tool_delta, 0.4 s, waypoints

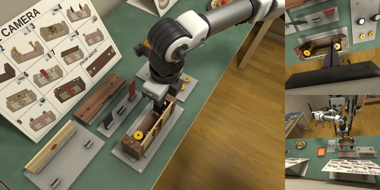R 52 522 311, 0 100 0, 57 0 82, 3. Camera 636, 1 85 53, 100 -1 0

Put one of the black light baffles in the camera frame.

R499500522500500500497
